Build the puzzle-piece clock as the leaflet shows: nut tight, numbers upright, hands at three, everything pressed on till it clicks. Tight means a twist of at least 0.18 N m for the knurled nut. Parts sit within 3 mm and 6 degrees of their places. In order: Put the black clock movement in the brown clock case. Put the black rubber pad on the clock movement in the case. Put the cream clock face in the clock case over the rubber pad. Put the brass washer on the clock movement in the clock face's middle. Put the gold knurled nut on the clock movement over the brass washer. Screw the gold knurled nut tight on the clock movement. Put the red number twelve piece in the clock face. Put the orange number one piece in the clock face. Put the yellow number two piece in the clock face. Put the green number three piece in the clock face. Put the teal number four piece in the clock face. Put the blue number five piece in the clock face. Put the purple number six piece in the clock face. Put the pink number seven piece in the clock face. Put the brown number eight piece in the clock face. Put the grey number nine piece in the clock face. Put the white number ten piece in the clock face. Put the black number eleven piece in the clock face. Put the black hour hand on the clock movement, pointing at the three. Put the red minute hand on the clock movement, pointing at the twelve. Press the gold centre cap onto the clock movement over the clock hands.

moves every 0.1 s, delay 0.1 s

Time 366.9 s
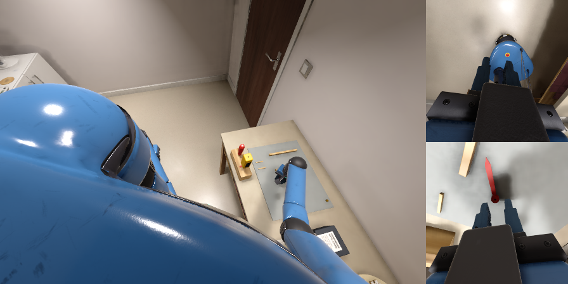C559 R599723320500600500574500432027e568642250 L424686335500600500599500515026e463650268

hold
hold
hold
R499507501
R499515502
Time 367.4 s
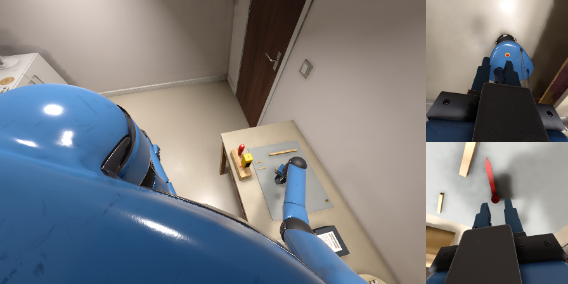C559 R599723321500600500574500432027e568642250 L424686335500600500599500515026e463650268

R499518502
R500517500
R500510500
R500504500500500500486
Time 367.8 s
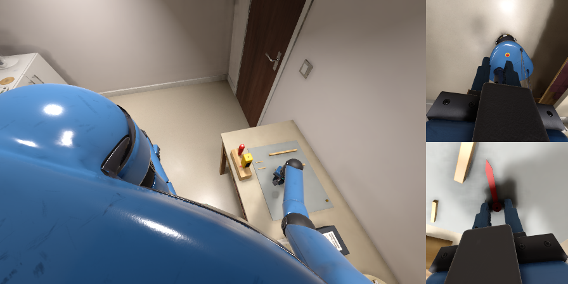C559 R599731321500600500574500433027e569640254 L424686335500600500599500515026e463650268

hold
R500500500
hold
hold
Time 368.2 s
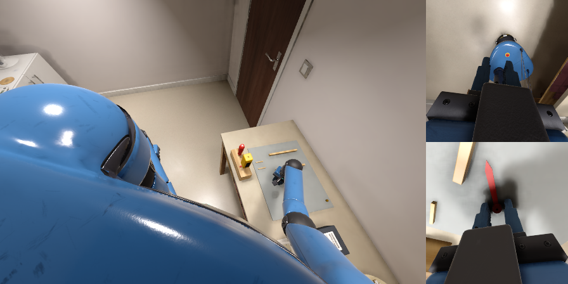C559 R599732321500600500574500433020e570640255 L424686335500600500599500515026e463650268

R500500500
hold
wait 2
R499493500
R499485500
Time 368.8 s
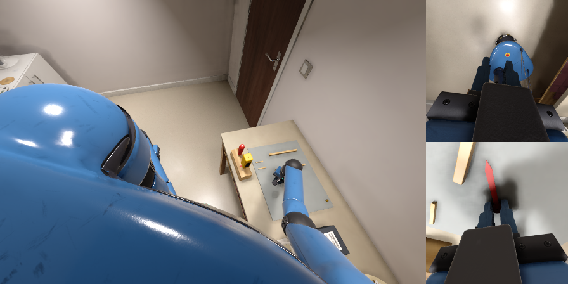C559 R599731321500600500574499433016e570640255 L424686335500600500599500515026e463650268

R499473499
R499461499
R499454501
R500453501
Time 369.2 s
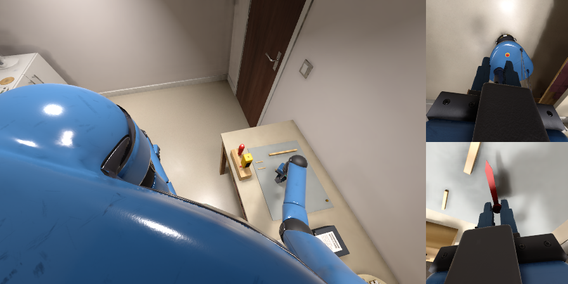C559 R599717321500600500574500433016e567642250 L424686335500600500599500515026e463650268

R503458494500501500500
R507465486500502500500
R514478474500503501500
R519490462499505501500
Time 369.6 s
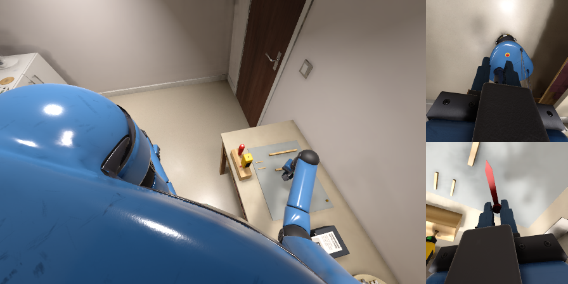C559 R601700317501600501572500431016e566644245 L424686334500600500599500515026e463650268

R523498455499506500500
R526501453500506500500
R526501452500506500500
R525500453499506500500
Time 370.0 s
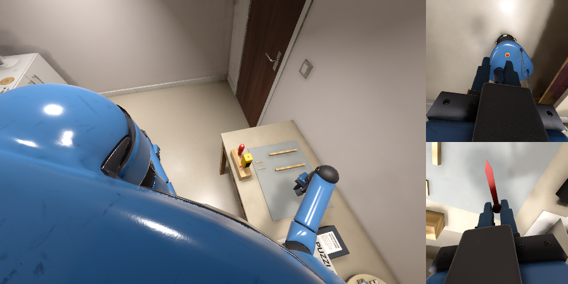C559 R611699297500600501566501425016e565648234 L424686335500600500599500515026e463650268

R524500454499506500500
R524499454499506499500
R525499453499506499500
R525500452500506500500
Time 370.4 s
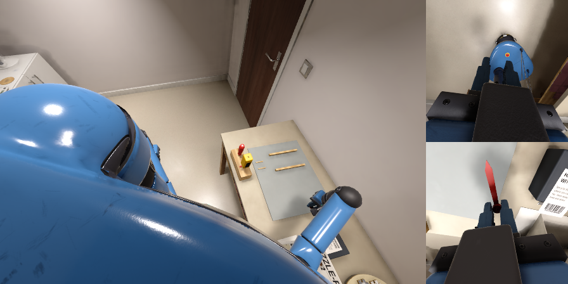C559 R622699277500600500559500419016e563649225 L424686335500600500599500515026e463650268

R525500452500506500500
R525500453499506500500
R525499453499506499500
R526499452499506499500
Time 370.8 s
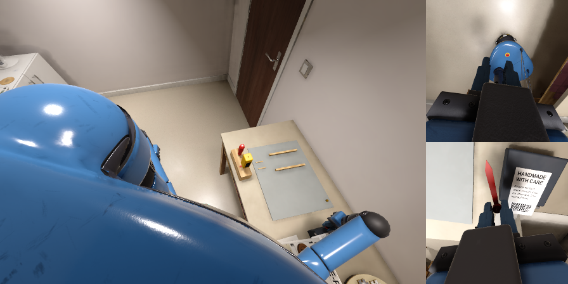C559 R633699256500600501551501414016e562650220 L424686335500600500599500515026e463650268

R526500451499506500500
R525500451499506500500
R525500452499506500500
R525500453499506500500
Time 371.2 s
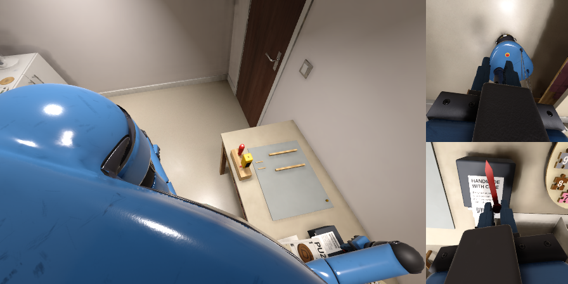C559 R643698234500600501543501410016e565649218 L424686335500600500599500515026e463650268

R525500454499506499500
R525500454499506499500
R525500452499506500500
R525500450500506500500
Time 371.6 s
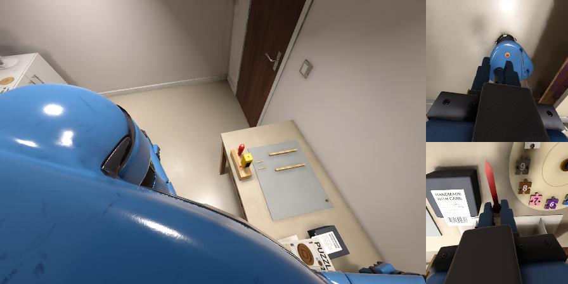C559 R654699213500600500534500406016e573648216 L424686335500600500599500515026e463650268

R525501451500506499500
R525500452499506499500
R525500453499506500500
R524500456499506500500
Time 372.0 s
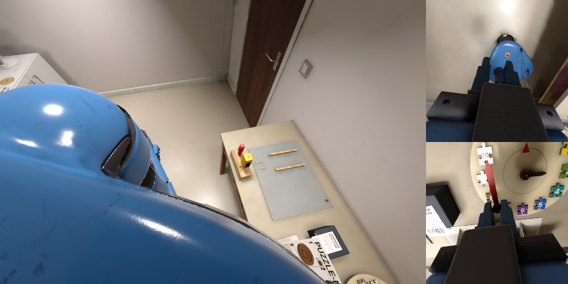C559 R665699192500600501525501403016e585644209 L424686335500600500599500515026e463650268

R518503465499505500500
R512507475
R506516487500501499500
R502523497500501499500
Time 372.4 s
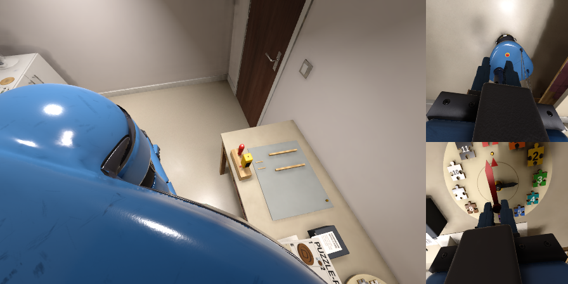C559 R672702178500600500520500402016e595638202 L424686335500600500599500515026e462650268

R501527500
R501526500
R500520500
R500513500
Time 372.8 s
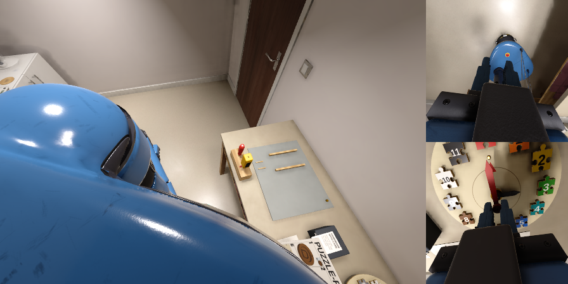C559 R672713177500600500519500402016e598637201 L424686335500600500599500515026e463650268

hold
hold
hold
hold
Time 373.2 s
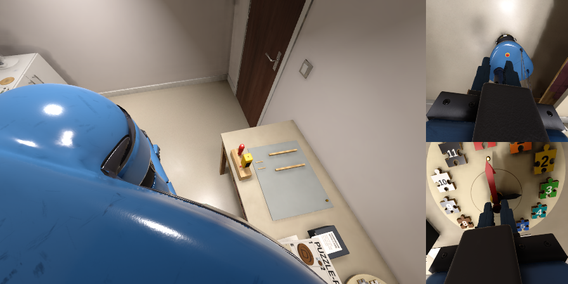C559 R672716177500600500519500402016e599636201 L424686335500600500599500515026e463650268

R500500500
hold
R500505501500500500492
R501512502500501500492
R501515502500501500492
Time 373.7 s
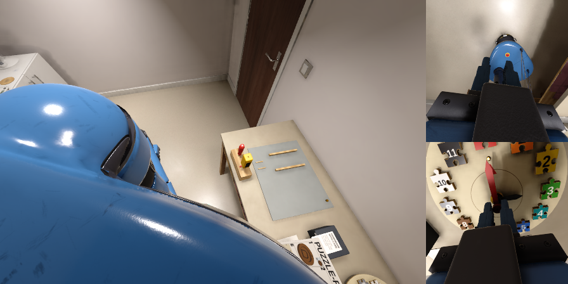C559 R672717178500600500519500402016e599636201 L424686335500600500599500515026e463650268

R500513501
R500512501
R501509501
R501508501
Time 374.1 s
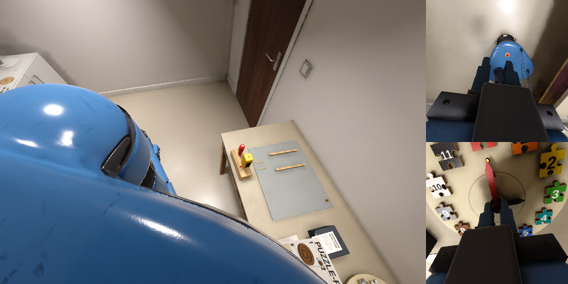C559 R673721178500600500518500402015e602635200 L425686335500600500599500515026e463650268

hold
hold
hold
hold
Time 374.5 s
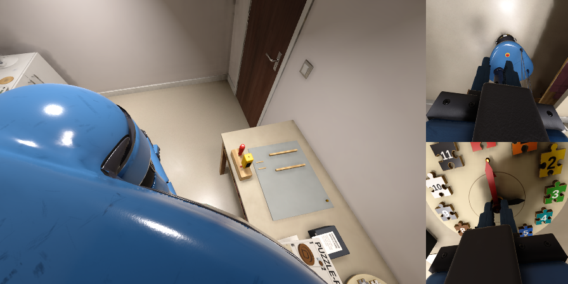C559 R674721178500600500518500402015e603634200 L425686334500600500599500515026e464650268

hold
R500506502500500500500
R500504502500500500514
R500504502500500501512
hold
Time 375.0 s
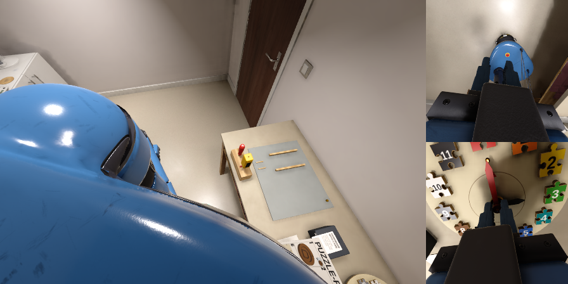C559 R673721178500600500518499402015e602635201 L424686335500600500599500515026e463650268

hold
hold
R501500500
R500497499
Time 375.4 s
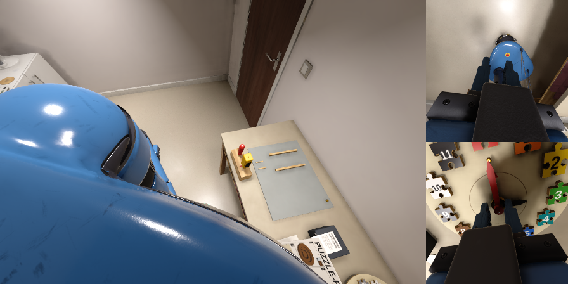C559 R673722178499600500518500402027e602634201 L424686335500600500599500515026e463650268

R499488499
R498480501
R499484509
R499493519
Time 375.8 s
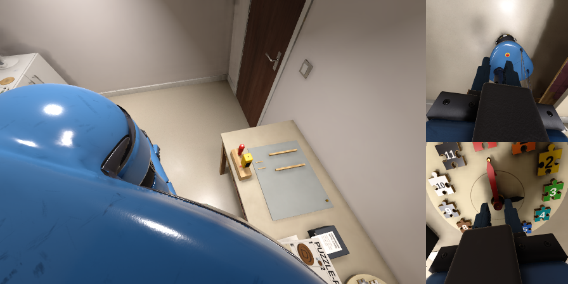C559 R672717178500600500518500402027e599636201 L424686335500600500599500515026e463650268

R499498533
R498500544500500500503
R499501549
R498502550
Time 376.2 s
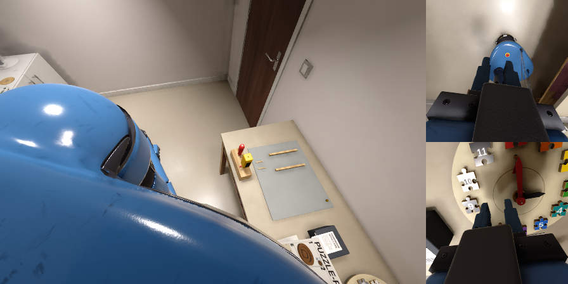C559 R672715192500600499518499402027e595639207 L424686335500600500599500515026e462650268

R498500550
R497499550501500500496
R496499549
R495500549
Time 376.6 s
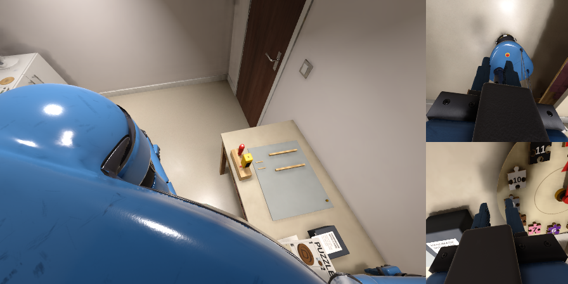C559 R671716214500600499518499402030e593641215 L424686335500600500599500515026e463650268

R492501549501499500506
R488501549
R486500550500500500500
R486498551
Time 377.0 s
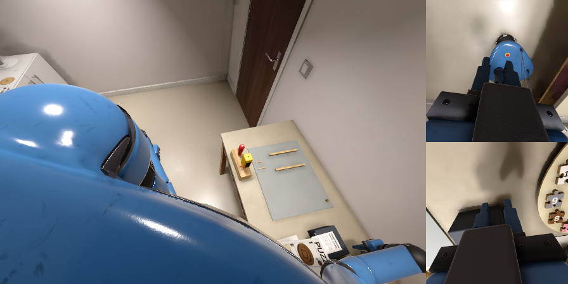C559 R668716236500600500519500402026e590642222 L424686335500600500599500515026e462650268

R485499549
R485500546
R485500544
R486500541
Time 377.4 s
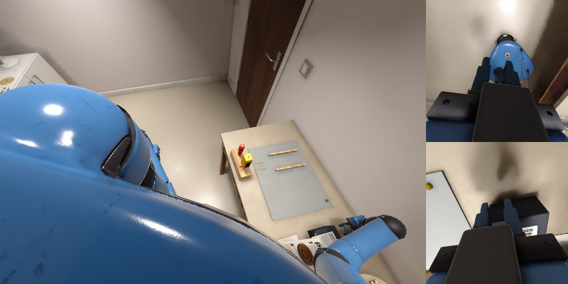C559 R661716258500600499519499402026e588642230 L424686335500600500599500515026e463650268

R490500530
R494499519
R497499509
hold
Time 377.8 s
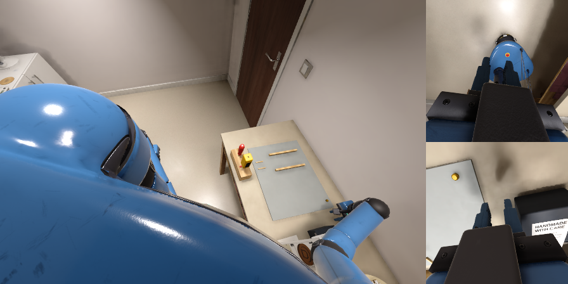C559 R657716272500600499519499402026e588641235 L424686335500600500599500515026e463650268

hold
R501500499
hold
B503501500
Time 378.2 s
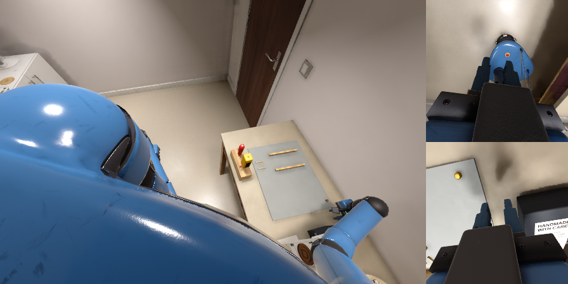C559 R656716273500600500519500402026e588641235 L424686335500600500599500515026e463650268

B509502500
B517503500
B523504500
B529505499
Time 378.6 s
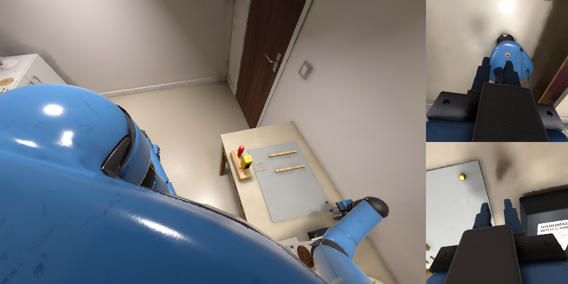C559 R657715274500600500519500402026e589641237 L425686335500600500599500515026e463650270

B531505499
B530505500
B525504500
B519503499
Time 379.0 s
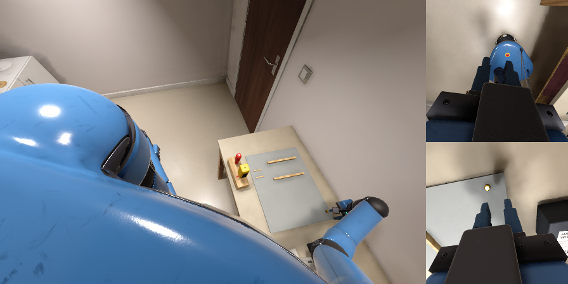C559 R656716272500600499519499402026e587641234 L424686334500600500599500515026e462650267

B511502499
hold
hold
hold
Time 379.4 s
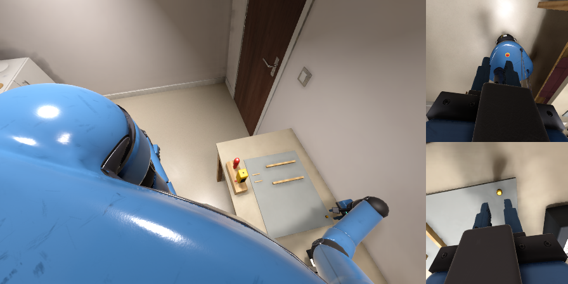C559 R656716272500600499519499402026e588641234 L424686334500600500599500515026e462650267

hold
hold
hold
hold
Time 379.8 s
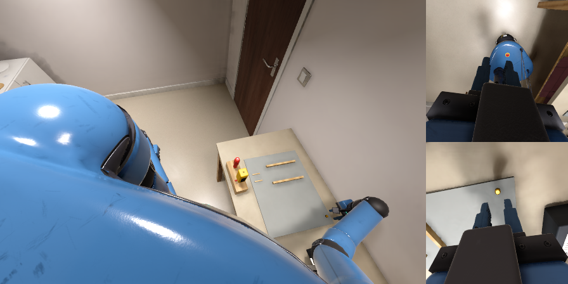C559 R657715273500600500519500402026e588641235 L424686335500600500599500515026e463650269

hold
hold
R501507497
R503516496
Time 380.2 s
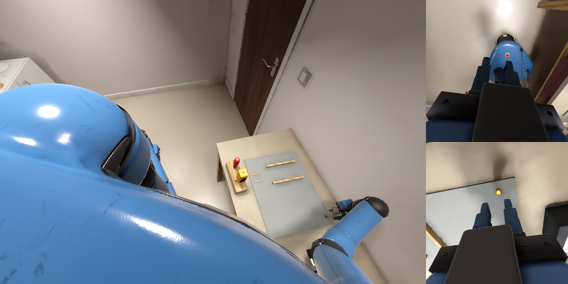C559 R657716273500600500519500402026e588641235 L424686335500600500599500515026e463650268

R502525498
R501530500
R499527500
R500518500
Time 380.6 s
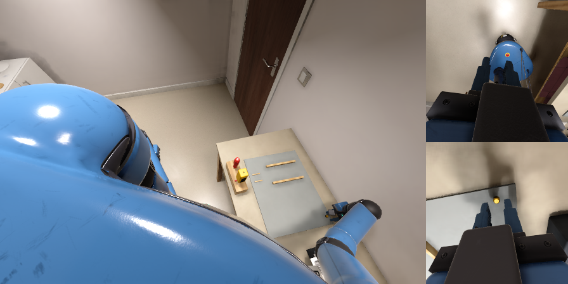C559 R657726272500600500519500402026e592639237 L424686335500600500599500515026e463650268

R500510500
R500503500500500500484
R500501500
hold
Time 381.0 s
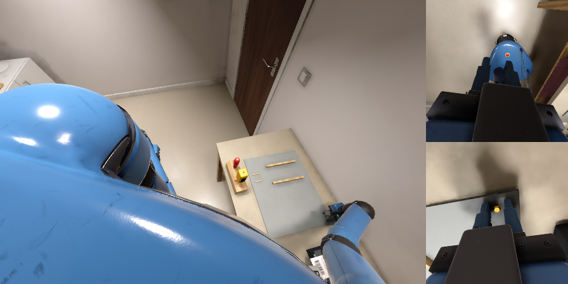C559 R657731272500600500519500402026e594637238 L424686335500600500599500515026e463650268

hold
R500500500
hold
hold
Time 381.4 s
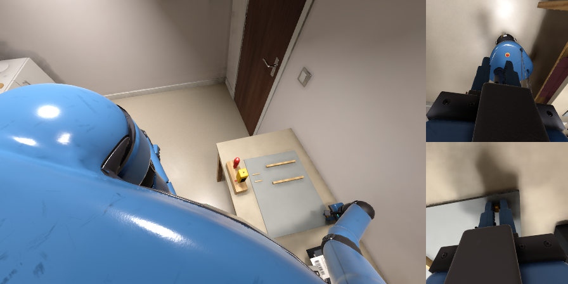C559 R657732272500600500519500402013e595637238 L424686335500600500599500515026e463650268

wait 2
R500493500
R501484500
R501473499
R501466495
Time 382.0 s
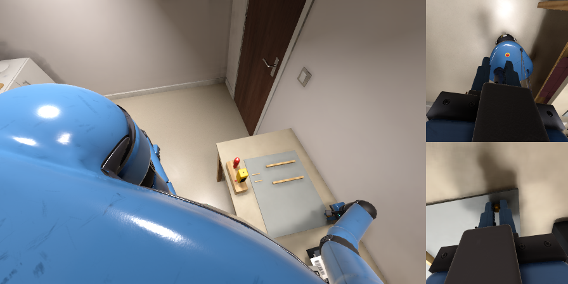C559 R657728272500600500519500402013e593638237 L424686335500600500599500515026e462650268

R504471483
R508481470500499500500
R512491459500498500500
R515498452
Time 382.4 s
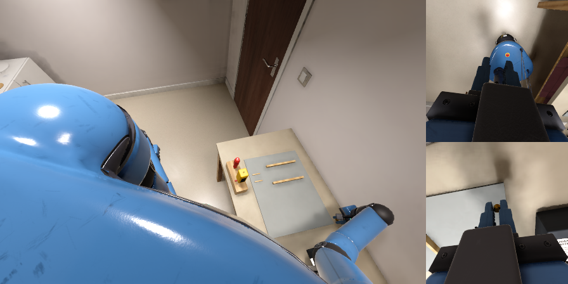C559 R660716265500600500519500402013e589641232 L424686335500600500599500515026e463650268

R515500449500499500500
R514500449500498500500
R513499449
R514499450499499500500
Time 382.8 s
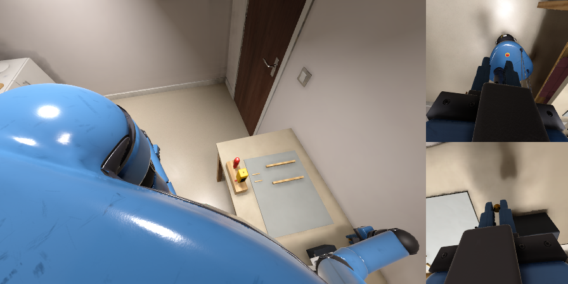C559 R666716243500600500522500402013e589642224 L424686335500600500599500515026e462650268

R515499450499498500500
R513500449
R507500449500499500500
R502500449500499499500
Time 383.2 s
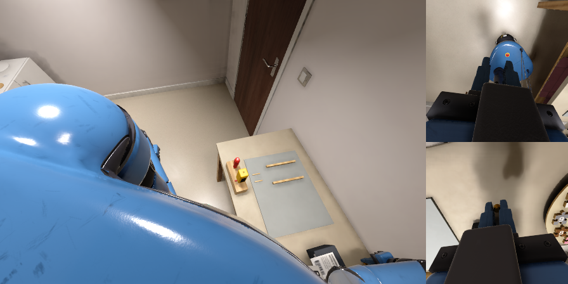C559 R672716220500600500524500403013e594640217 L424686335500600500599500515026e463650268

R496500450499498499500
R493500450
R492500449500499500500
R492501449500499500500
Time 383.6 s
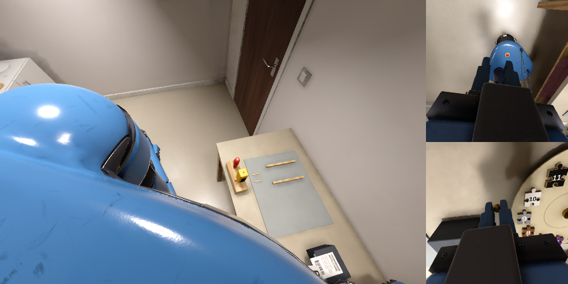C559 R671716197500600500526500403013e593640209 L424686335500600500599500515026e463650268

R493500448499498500500
R494500447
R493500449500499500500
R493500454500499500500
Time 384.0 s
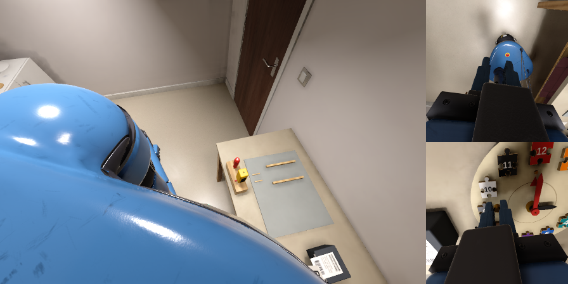C559 R667716174500600500528500404013e594639200 L424686335500600500599500515026e463650268

R495499465499499500500
R497498478
R499498490
hold
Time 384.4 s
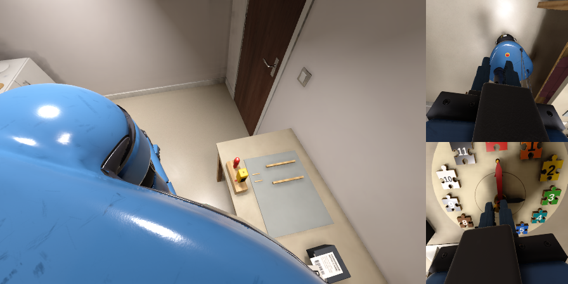C559 R665716158501600500530500405013e596636194 L424686335500600500599500515026e463650269

hold
hold
R498504500
R496507499
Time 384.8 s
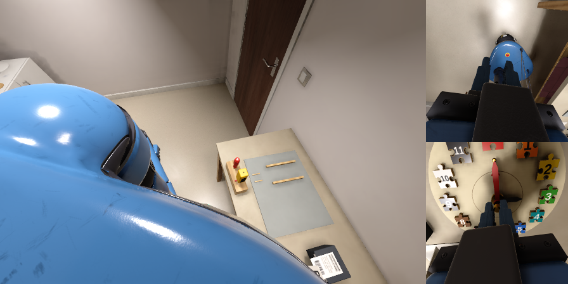C559 R665716157500600500530500405013e596636193 L424686335500600500599500515026e463650268

R497507499
R499506499
R499505500
R499503500
